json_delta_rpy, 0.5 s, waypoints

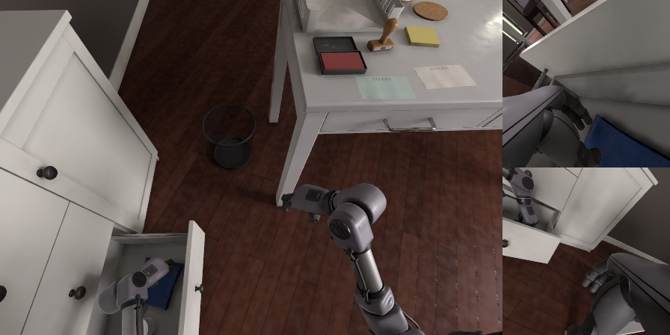R 355 -223 487, 0 0 -100, 76 64 0, 60, tips 15 9 125, 24 84 125, 5 84 125, -11 40 66, -27 37 60. L 373 280 192, 0 14 -99, -50 86 12, 37, tips 15 -21 124, 23 -73 125, 5 -73 125, -11 -40 66, -27 -38 59. Base. Head -20 62. Camera 221 -22 1145, 44 -16 -88, -34 -94 0

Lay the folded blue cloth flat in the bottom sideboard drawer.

{"right": {"position": {"x": -0.4, "y": 0.2, "z": 0.1}, "grip": 0.64, "thumb": {"thumb_x": 0.1, "thumb_y": 0.0, "thumb_z": 0.0}, "index": {"index_x": 0.0, "index_y": 0.5, "index_z": 0.0}, "middle": {"middle_x": 0.0, "middle_y": 0.8, "middle_z": -0.8}, "ring": {"ring_x": 0.0, "ring_y": -0.2, "ring_z": 0.3}, "little": {"little_x": 0.0, "little_y": 0.0, "little_z": 0.3}}, "left": {"position": {"x": -0.7, "y": -0.7, "z": 1.6}, "rotation": {"roll": 0.2, "pitch": 0.3, "yaw": -0.4}, "thumb": {"thumb_x": 0.1, "thumb_y": -0.1, "thumb_z": 0.0}, "index": {"index_x": 0.3, "index_y": 0.3, "index_z": 0.0}, "middle": {"middle_x": 0.0, "middle_y": 0.4, "middle_z": 0.0}, "ring": {"ring_x": -0.3, "ring_y": -0.1, "ring_z": -0.4}, "little": {"little_x": -0.2, "little_y": -0.1, "little_z": -0.6}}, "base": {"forward": -0.2, "left": 0.2, "turn_left": 0.0}}
